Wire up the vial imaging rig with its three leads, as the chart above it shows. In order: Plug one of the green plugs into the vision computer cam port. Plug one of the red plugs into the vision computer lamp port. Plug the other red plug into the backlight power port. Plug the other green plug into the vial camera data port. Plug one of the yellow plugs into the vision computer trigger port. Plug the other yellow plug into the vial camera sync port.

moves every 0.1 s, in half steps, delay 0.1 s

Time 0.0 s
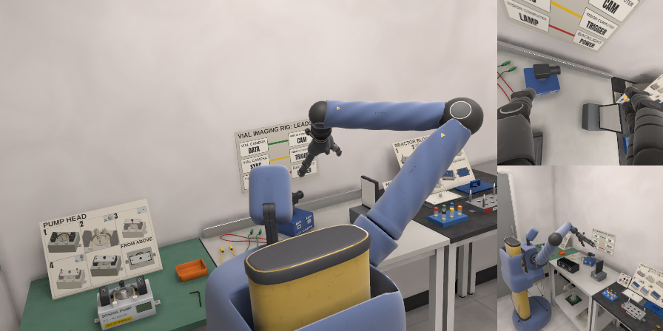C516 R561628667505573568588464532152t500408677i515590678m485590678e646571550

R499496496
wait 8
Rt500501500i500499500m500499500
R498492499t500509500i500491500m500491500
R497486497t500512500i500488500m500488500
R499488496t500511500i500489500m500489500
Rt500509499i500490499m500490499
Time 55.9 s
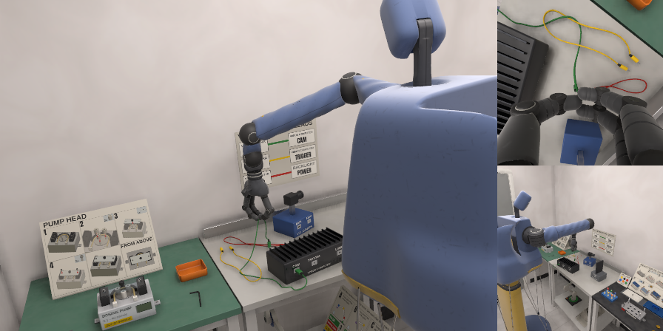C516 R492676641500600500429500570000t500491658i515505660m485505660e594555648

R469534465
R462530461
R460530457
R463534459
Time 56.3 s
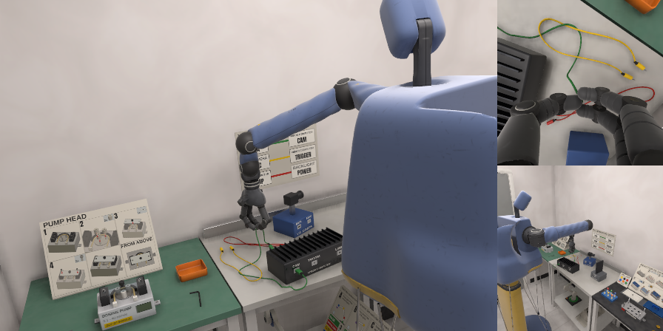C516 R485684633500600500429500570000t500491658i515505660m485505660e585560646

R464536463e458530485
R467540464e458530483
R469546465e460536485
R472548469e464542485
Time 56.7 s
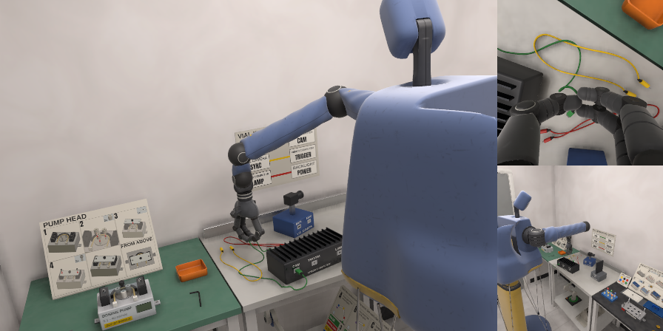C516 R478693626501600500429500570000t500491658i515505660m485505660e576567642

R475550472e468542484
R478552475m500493496e470540484
R481542478
R487532483
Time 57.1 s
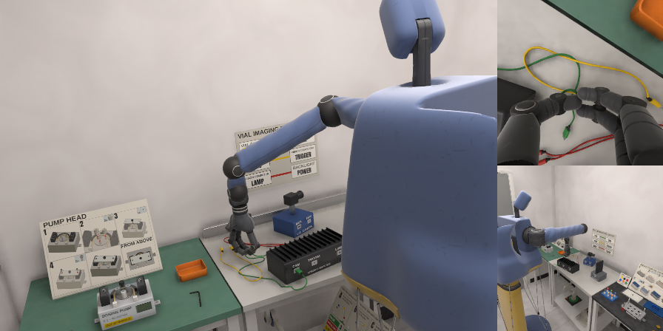C516 R473703621501600500429500570000t500491659i515505660m485504660e570574639

R493514490t500503497i500499498m500499498
R498502494t500493499i500510500m500510500
Rt500486500i500517500m500516500
Rt500484501i500517501m500518501
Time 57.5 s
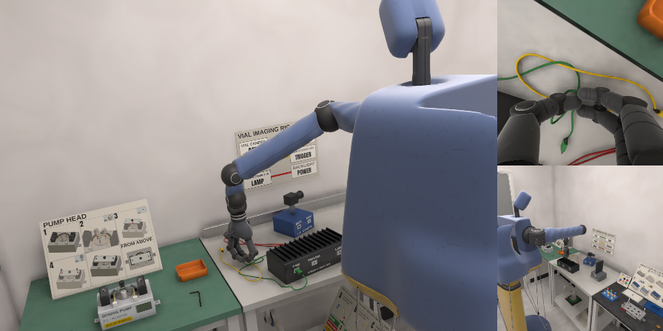C516 R472706620500600500429500570000t500489657i515509659m485508659e569576638

Rt500490501m500511501
hold
Ri500501500
hold
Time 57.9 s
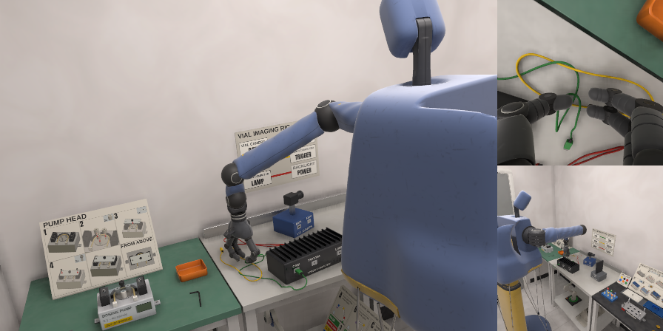C516 R472706620500600500429500570024t500476658i515523660m485522660e569576638

hold
R499496498
R502482501
R505470503
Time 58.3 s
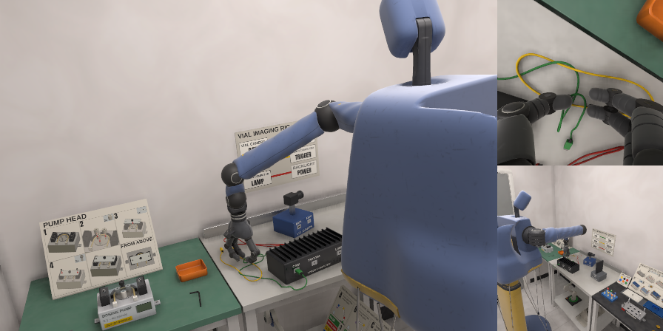C516 R472706620500600500429500570024t500476659i515523660m485522660e569575639

R507466504
R505472503
R502482501
hold
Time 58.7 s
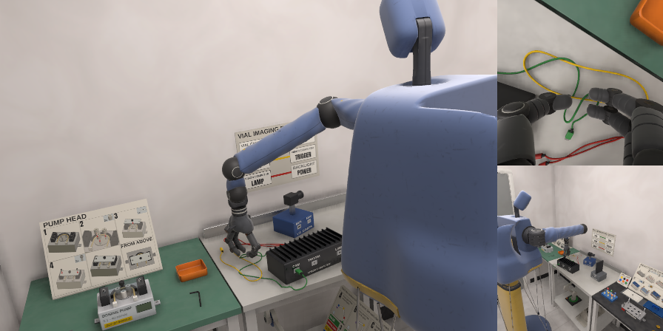C516 R473700621500600501429499570024t500476659i515523660m485522660e571572640

hold
hold
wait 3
R500498500
hold
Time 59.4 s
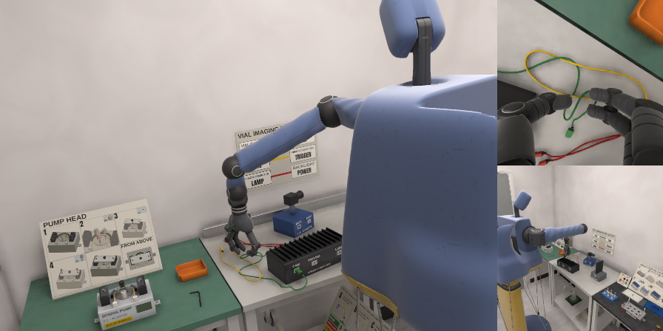C516 R473700622500600500429500570024t500476659i515523660m485522660e571572640

hold
hold
R503484497500490500500e500486500
R510472499500474500500e506472505
R518472505500450500500e512466507
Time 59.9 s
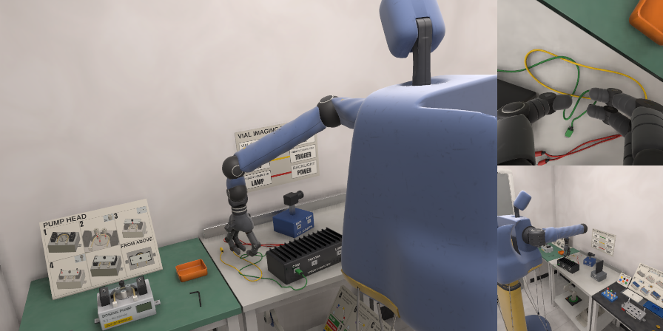C516 R474697622500600500423500564024t500476659i515523660m485522660e572568640

R527482507500426500500e517464508
R532484509500414500500e519456507
R534488509500410500500t500501500m500499500e519462507
R534488511499410498500t500503499i500498499m500498499e516462506
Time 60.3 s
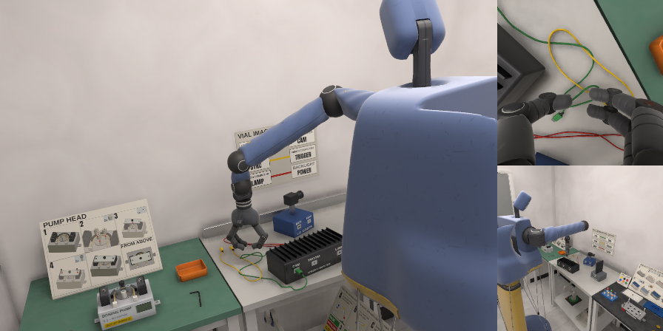C516 R480695624499600501402499518024t500476659i515523660m485522660e577559642

R532488509499410498500t500501500i500500501m500499500e513458502
R533492507500408500500t500502499i500499499m500499499e513460500
R532488509500410500500t500500501i500499500m500500501e515456500
R532488511500410500500i500499500m500500501e512456499
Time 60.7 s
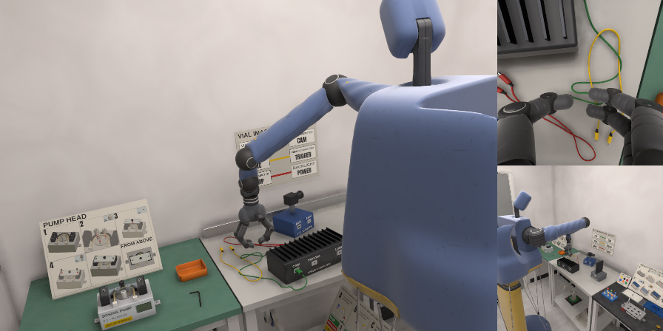C516 R488693627499600500416499445021t500478658i515522659m485521660e580549642

R534490511499410498500m500500501
R534488511499408498500
R534488509500410500500m500500499e509460495
R534490509500410500500e508456493
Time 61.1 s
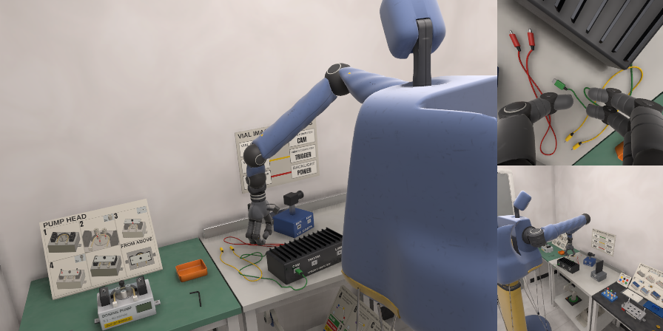C516 R494691629500600500461500408021t500478659i515521660m485521661e583539642

R532488509500410500500e506460492
R532488509500410500500e506462492
R534490509500410500500e504460491
R534490509500410500500e501462489
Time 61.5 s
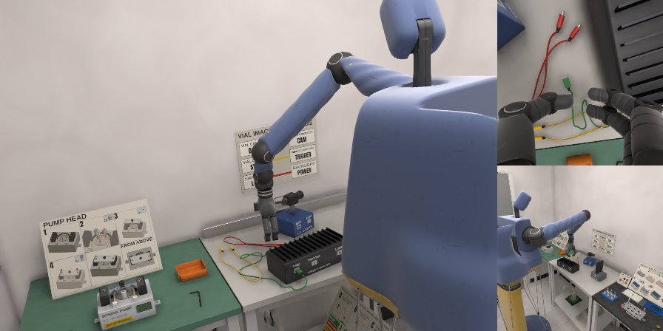C516 R502689632499600500535500406021t500478659i515521660m485521660e584529640

R532490511500408500500e500462487
R534490509500408500500
R534490509502408499500
R534494509502410499500
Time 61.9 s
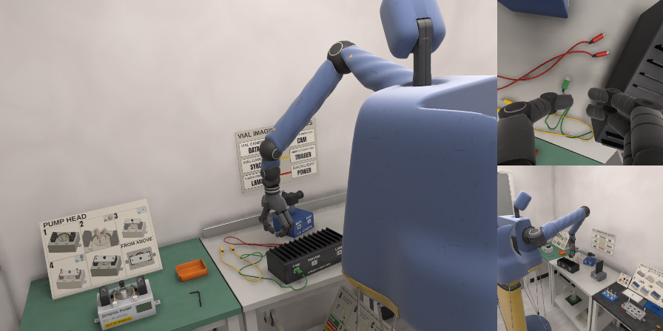C516 R509688635500600500586500449021t500478659i515521660m485521660e585520637

R534498509500410500500e505482494
R534500511500408500500e519498507
R534502511500408500500e530510516
R534504509500410500500e532516518
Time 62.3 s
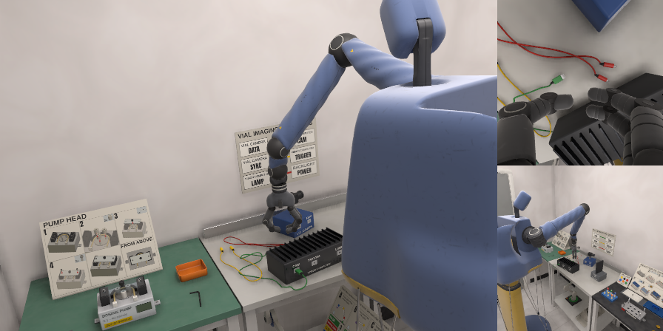C516 R516688637500600500600500506021t500478659i515521660m485521660e588518637

R532506509500412500500e532516518
R532506509500410500500e532516518
R531508508502412499500e533522520
R529514506502422499500e541540528
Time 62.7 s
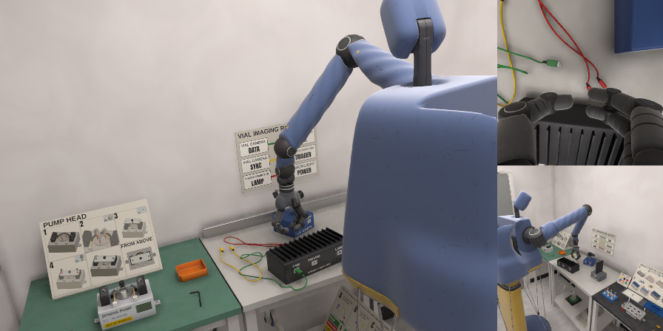C516 R524690640500600500570500572021t500478659i515521660m485521660e596520641

R524520505500434500500e552560535
R516528504500460500500e546570535
R506528500500484500500e526564526
R499518498e513542515
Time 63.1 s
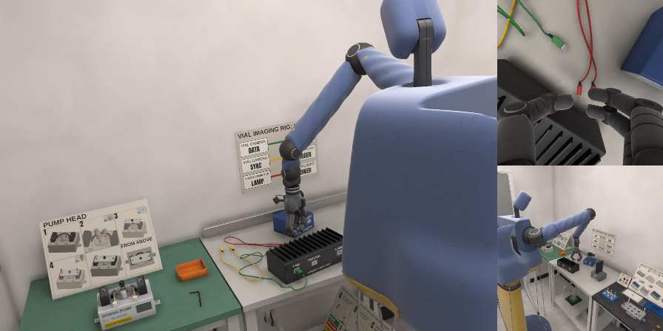C516 R527695641499600500544501590021t500478659i515521660m485521660e605532647

Re502520506
hold
hold
R499516496509504495500e489532505
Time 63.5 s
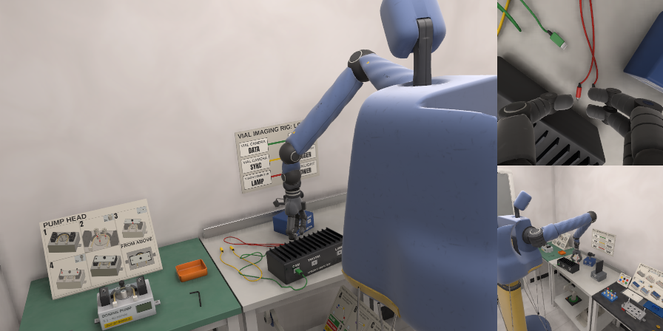C516 R527697641500600500543501590021t500478659i515521660m485521660e605534647

R497536497516508491500e471560506
R494550495520510490500e460572505
R492548494518508491500e461570503
R496540493514506492500e470568503
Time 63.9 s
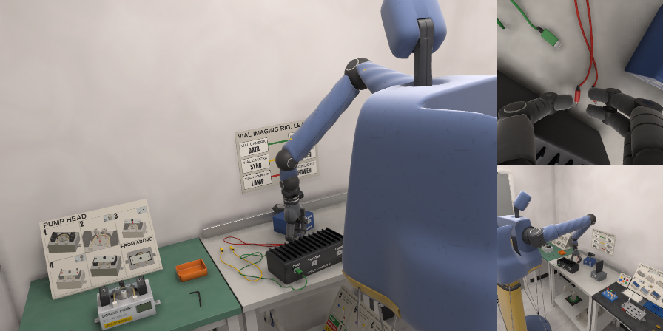C516 R526706641506599511548487587021t500478659i515521660m485521660e598546648

R499530496e487556504
R499524496e502544506
R501522498e504540505
R501512498e503528503
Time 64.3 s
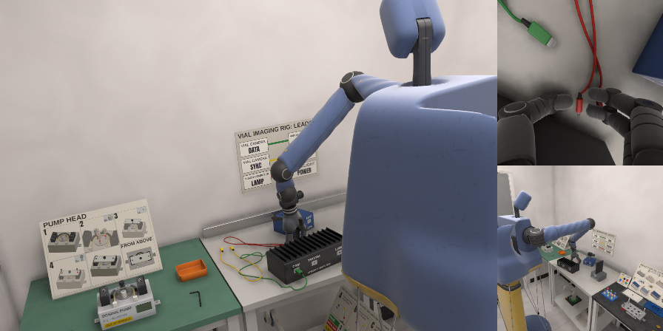C516 R526712641508599514549484586020t500479658i515521660m485521660e598555649

Rt500503501i500496500m500496500e505516503
Ri500495500m500495500
Rt500503501i500495500
Rt500502501i500495500m500495500
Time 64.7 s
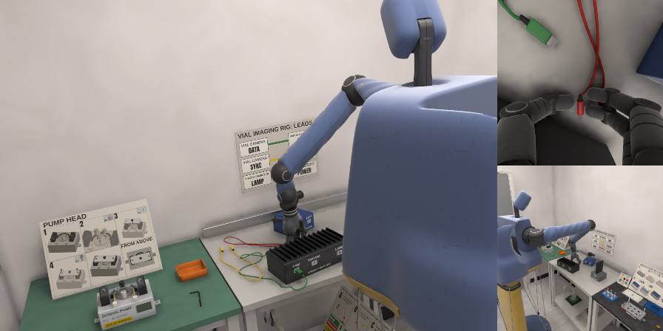C516 R526713641508599514549484586013t500482657i515517660m485517660e598557650

Rt500502501i500495500m500495500
Rt500502501i500495500m500495500
Rt500498501i500495500m500500501
Rt500497501i500494500m500501500
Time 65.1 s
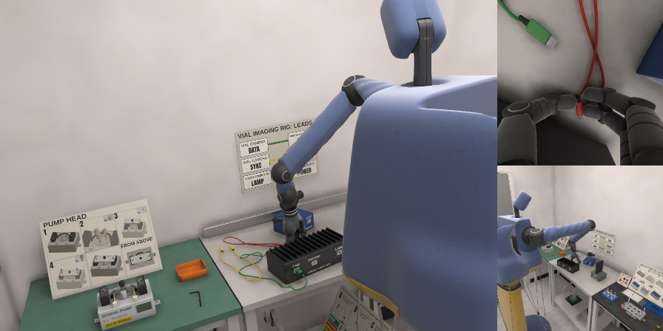C516 R526713641508599514549484586007t500484658i515513661m485514660e598557650

Ri500494499
R501502496502500499500i500494499
Ri500494499
Ri500494500
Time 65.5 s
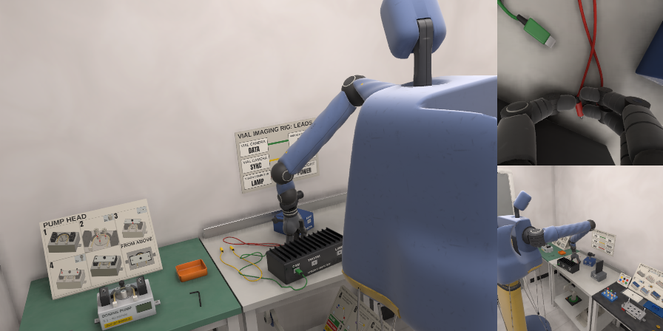C516 R526713641508599514549483586007t500483657i515508661m485515660e598557650

Rt500502501i500498498m500497499
Rt500507498i500494495m500492496
Rt500512495i500490493m500488494
Rt500513494i500488493m500487494
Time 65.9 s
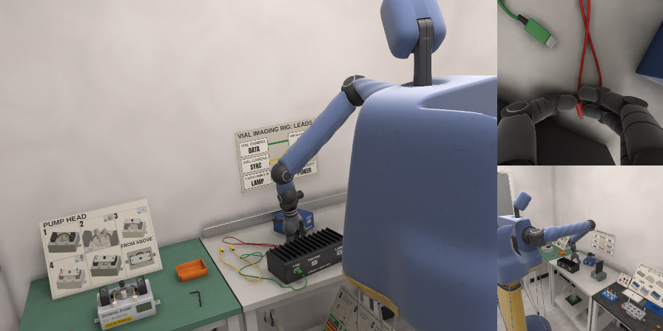C516 R526713641508599515549483586003t500484657i515506660m485514660e598557650

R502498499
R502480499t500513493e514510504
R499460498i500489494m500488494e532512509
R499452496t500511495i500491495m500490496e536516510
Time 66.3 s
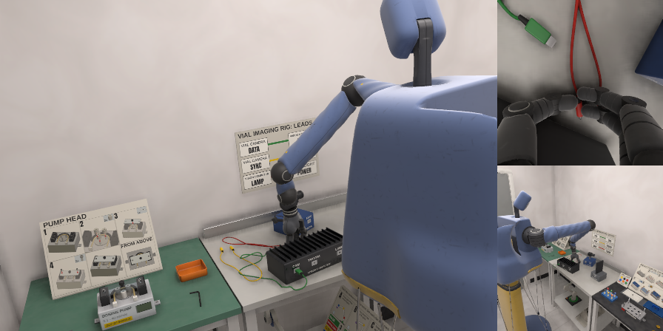C516 R526709641508599515549483586001t500485658i515505660m485513660e602557651

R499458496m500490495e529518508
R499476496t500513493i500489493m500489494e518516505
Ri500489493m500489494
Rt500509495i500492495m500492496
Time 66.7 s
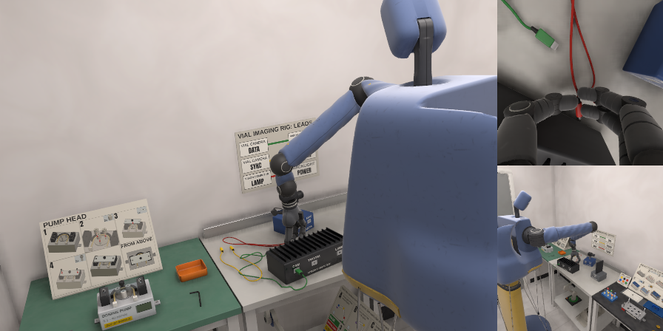C516 R526704641508599515549483586001t500485658i515505661m485512660e606559652

Rt500507497i500494497m500494498
hold
Ri500493496
R502494499500502500500m500493497
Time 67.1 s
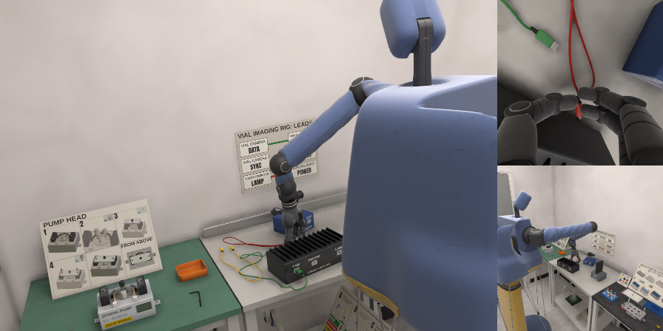C516 R526704641508599515549483586001t500485659i515505661m485512661e606559652

R512492507500516500500
R528488517498532501500
R549482532498554501500
R565478544498572501500t500509495i500492495m500492496
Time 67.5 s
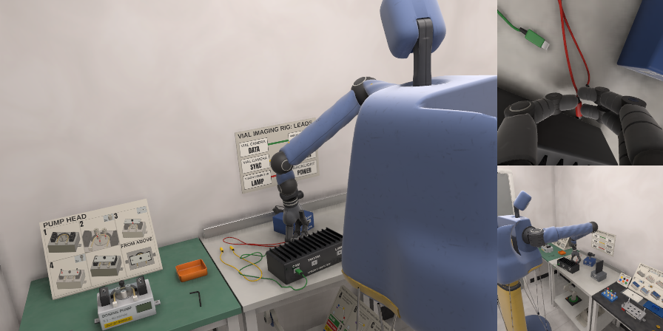C516 R530702644510599512562484577001t500485659i515505661m485512661e613560653

R574482545499580502500t500511494i500490494m500491495
R580484545499586502500t500512493m500490494
R580490537499586502500t500513492i500488493m500489494e589514505
R579492529499586502500t500514491i500487492m500487493
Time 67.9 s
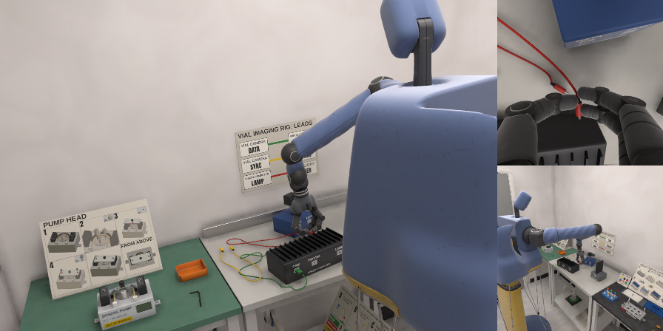C516 R549699655513599502597487520000t500485659i515505661m485512661e632562655

R578494519499586502500t500515491
R581496506501588502500
R576496490501588502500e602520491
R576498474501588502500m500487493e604522486
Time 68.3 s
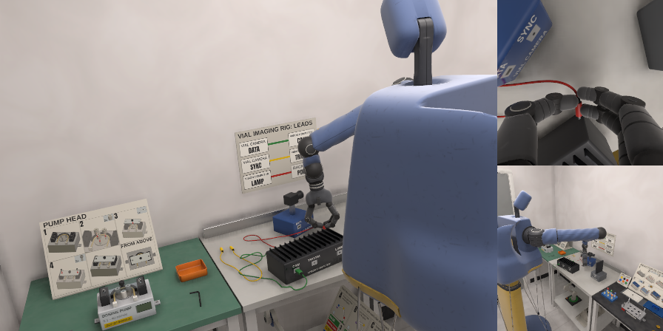C516 R566698657509599494589489457000t500485659i515505661m485511661e655566654

R569498457501586504500i500487491e605520482
R566498441503588503500
R562496428502588501500
R557498417502586501500
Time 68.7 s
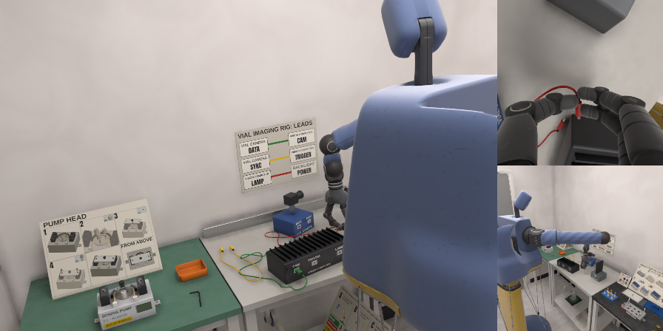C516 R578698648503600493552492415000t500485659i515505661m485511660e677570649

R549498411502586501500e583516472
R541498405502586501500
R528498404502582501500
R520496403502580499500
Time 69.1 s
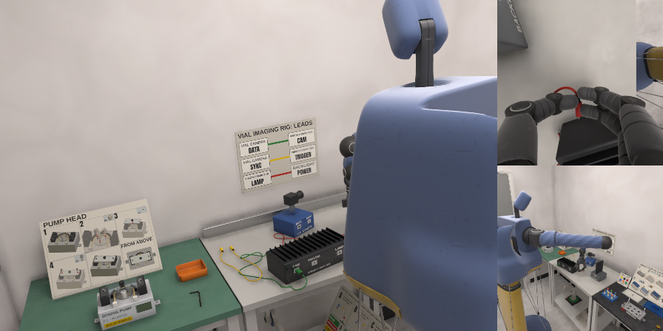C516 R589699626497600496484495401000t500485659i515505661m485511660e691574644

R507498408502572499500e501514498
R493500412502568499500e477514507
R482498416502566499500e459512516
R468500420501562498500
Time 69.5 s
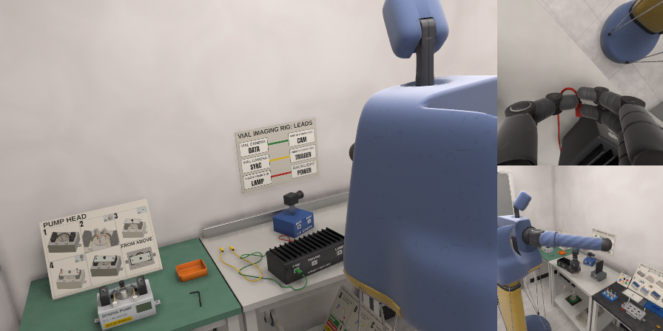C516 R589699608496600500437497422000t500485659i515505661m485511660e685577646

R455500424501560498500
R446502430501556498500e386514529
R438508445499546498500e377488528
R438514466499534498500e387486518
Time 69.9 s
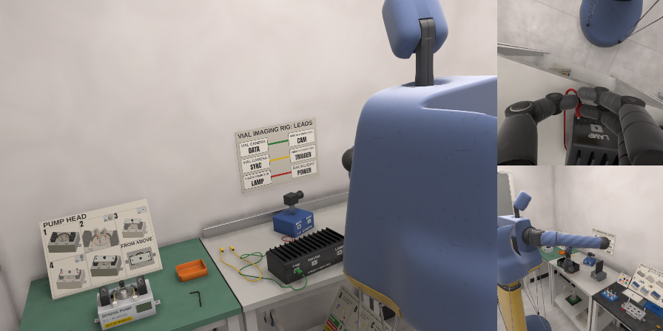C516 R580700595498600502414499450000t500485659i515505661m485511660e660578653

R450514487499518498500
R471510502
R489504505
Rt500512493i500490494m500490495
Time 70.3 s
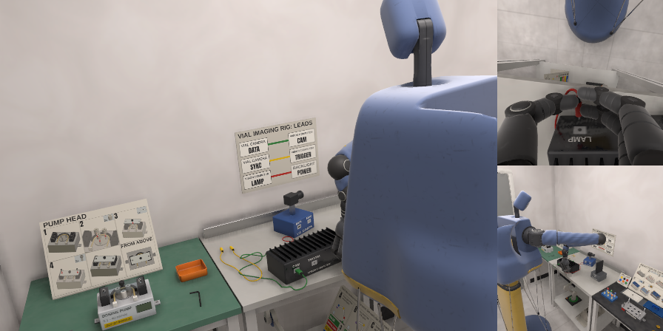C516 R571703593499600502408500460000t500485659i515505661m485511660e649579654

Rt500508495i500492495m500493496
Ri500493496m500493497
R497498497
hold
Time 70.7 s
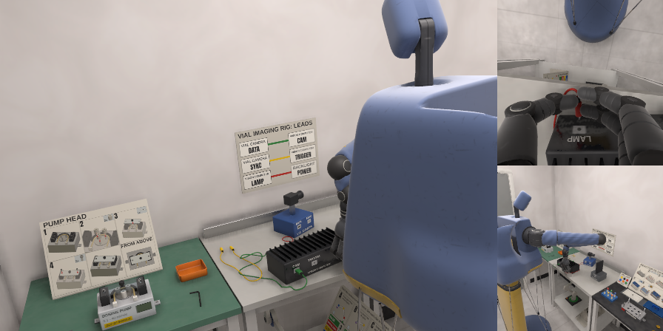C516 R570703594499600502408500460000t500485659i515505662m485511661e649579654

hold
R499498496
hold
R498498499502502499500
R499498498
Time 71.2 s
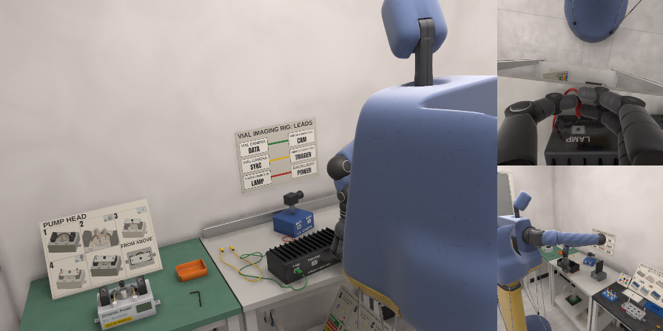C516 R570703594499600503408500460000t500485659i515505662m485511661e648579654

hold
R499496502501498502500
R496496514
R493496519502498501500
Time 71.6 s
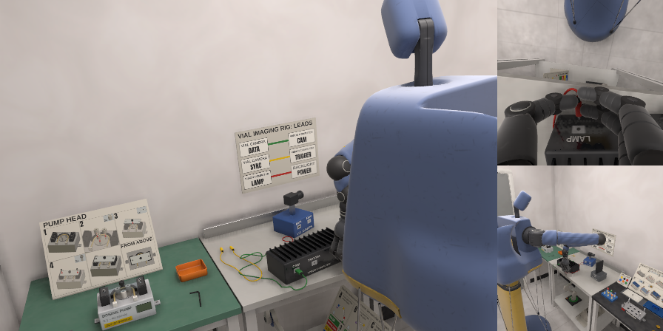C516 R570703595498600503408500460000t500485659i515505662m485511661e650579654

R492496517502498501500
R493496510
R491496511
R488498516
